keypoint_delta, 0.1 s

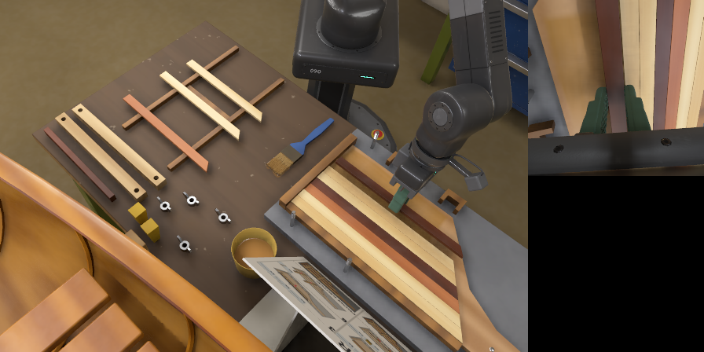R 267 786 433, -16 97 -16, -67 -23 -70, 18. Base. Camera 846, 2 85 53, 100 -2 0

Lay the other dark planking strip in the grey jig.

R496511502487496488511504513 B500500500
